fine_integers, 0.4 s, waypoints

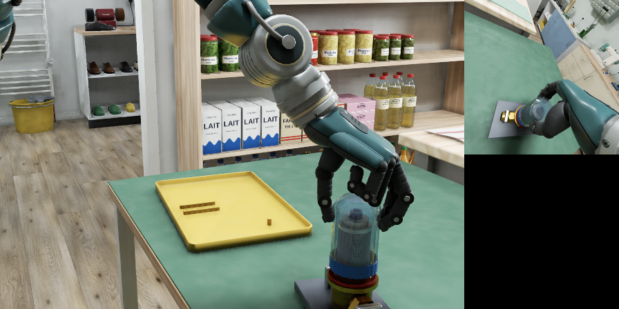R 379 -657 146, 0 0 -100, 63 -78 0, 50, tips 17 12 124, 24 76 125, 7 77 125, -10 43 56, -22 42 51. Base. Camera -122 -1050 411, 59 75 -29, 79 -62 0
37939,-65682,14563,-29600,-10460,-1,4961,1672,1206,12443,2412,7644,12549,651,7689,12513,-1001,4304,5605,-2201,4164,5072,0,0,0

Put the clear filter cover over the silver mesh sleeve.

37865,-65792,14468,-31410,-1443,28,3476,1487,3119,12143,2209,6446,12345,641,6626,12238,-1023,4247,5584,-2169,4163,5064,-1,7,1
